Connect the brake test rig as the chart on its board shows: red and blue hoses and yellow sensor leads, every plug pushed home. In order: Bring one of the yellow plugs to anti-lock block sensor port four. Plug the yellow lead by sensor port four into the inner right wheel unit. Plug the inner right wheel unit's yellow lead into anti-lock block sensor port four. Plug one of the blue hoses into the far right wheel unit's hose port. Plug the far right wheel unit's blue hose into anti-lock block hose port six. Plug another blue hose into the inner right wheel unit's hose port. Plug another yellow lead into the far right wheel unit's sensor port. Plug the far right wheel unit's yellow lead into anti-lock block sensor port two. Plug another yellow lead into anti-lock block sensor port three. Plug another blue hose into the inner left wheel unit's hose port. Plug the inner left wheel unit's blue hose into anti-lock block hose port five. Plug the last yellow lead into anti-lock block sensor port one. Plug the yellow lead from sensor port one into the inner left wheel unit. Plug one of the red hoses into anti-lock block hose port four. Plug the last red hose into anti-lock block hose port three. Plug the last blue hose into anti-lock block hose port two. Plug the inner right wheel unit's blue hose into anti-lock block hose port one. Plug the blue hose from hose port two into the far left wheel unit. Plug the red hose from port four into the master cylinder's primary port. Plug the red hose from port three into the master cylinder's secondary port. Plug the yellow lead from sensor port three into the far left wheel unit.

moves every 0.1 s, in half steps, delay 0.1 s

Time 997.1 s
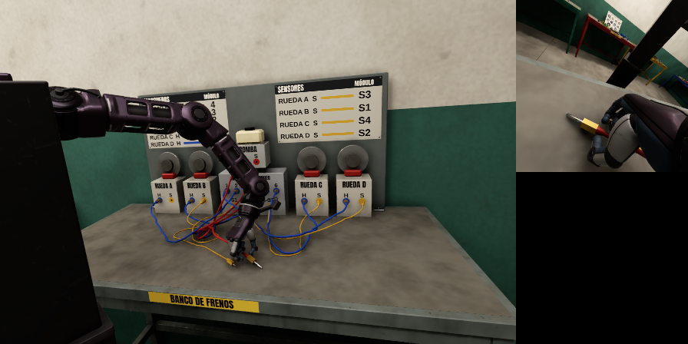C513 R485601432512599489429501429012t515521591i514556591m506536558r492534551l482533546e455507456

R498500498t500501500r500500502l500500503
hold
R496500498m500500501
R496500498r500500502
hold
hold
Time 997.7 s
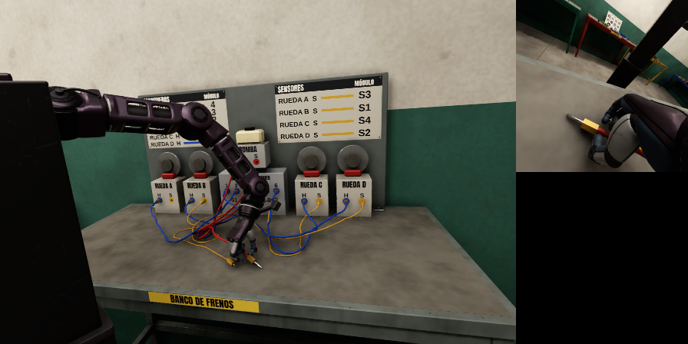C513 R485602432512599489429501429011t515523590i514556592m505536562r492534555l482533550e455507456

hold
R498498502
R500498504
R502500504
R502500502
hold
